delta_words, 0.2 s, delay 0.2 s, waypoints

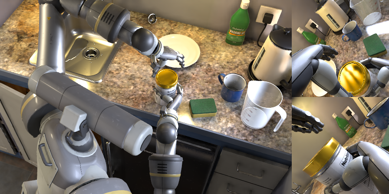R 98 1063 863, -47 0 88, 88 -1 47, 74, tips 13 -3 105, 18 86 105, 3 80 106, -11 81 103, -24 89 85. L 100 973 861, 0 100 0, -90 0 -44, 81, tips 13 16 100, 17 -97 99, 4 -97 101, -10 -98 98, -23 -92 82. Camera 1137, 2 80 61, 100 -2 0

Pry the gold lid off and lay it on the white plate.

R near 1 tipnear 1 close 15t501539498i499480503m500486499r501494500l500500500 L right 1 down 15 near 2 tipaway 0t500500499i500502502m500502502r500502501l499499499
